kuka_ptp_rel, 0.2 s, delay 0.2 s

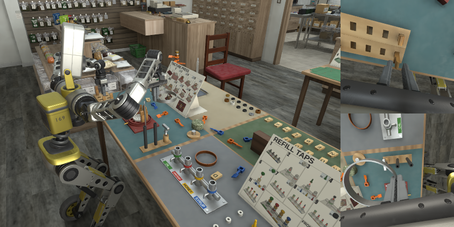R joints 169 67 -135 102 -58 115 -58, 318 -377 299, 0 0 -100, -100 4 0, 3. L joints 130 66 -121 129 -74 85 -131, 330 251 109, 0 0 -100, -17 -99 0, 23. Torso joints 298. Base. Camera -342 -1265 817, 57 67 -48, 76 -65 0

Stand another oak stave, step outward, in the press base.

R: GRIP(0.4)
L: PTP_REL {A1 -0.63, A2 0.09, A3 -0.27, A4 0.36, A5 -0.77, A6 -0.56, A7 0.29}
